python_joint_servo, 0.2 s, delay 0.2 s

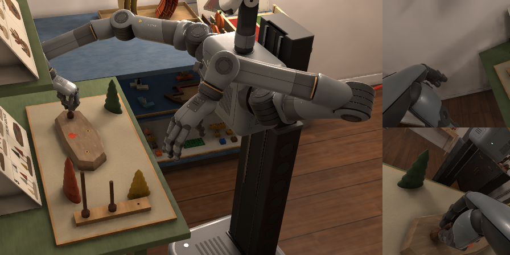R joints 71 68 -93 48 -53 104 27, 523 -408 100, -1 -1 -100, -80 60 0, 1, tips 16 37 123, 24 56 124, 6 53 123, -14 43 57. L joints 67 130 -30 140 109 -75 58, 417 313 417, 0 0 -100, -96 -27 0, 96, tips 17 13 122, 29 -106 123, 6 -107 125, -18 -107 121. Torso joints 629. Camera 963 1305 1297, -40 -70 -59, -89 46 5
right.servo_j([1.241, 1.180, -1.619, 0.834, -0.919, 1.819, 0.478])
right.gripper.move(0.001)
right.move_thumb(0.016, 0.037, 0.123)
right.move_index(0.024, 0.056, 0.124)
right.move_middle(0.006, 0.053, 0.123)
right.move_ring(-0.014, 0.043, 0.057)
left.servo_j([1.165, 2.270, -0.518, 2.444, 1.904, -1.305, 1.020])
left.gripper.move(0.096)
left.move_thumb(0.017, 0.013, 0.122)
left.move_index(0.029, -0.106, 0.123)
left.move_middle(0.006, -0.107, 0.125)
left.move_ring(-0.018, -0.107, 0.121)
torso.move(0.629)

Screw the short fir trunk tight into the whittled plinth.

right.servo_j([1.107, 1.439, -1.557, 1.124, -0.602, 1.384, 1.114])
right.gripper.move(0.000)
right.move_thumb(0.019, 0.055, 0.116)
right.move_index(0.023, 0.047, 0.121)
right.move_middle(0.006, 0.047, 0.119)
right.move_ring(-0.013, 0.042, 0.057)
left.servo_j([1.165, 2.271, -0.518, 2.440, 1.905, -1.307, 1.016])
torso.move(0.628)
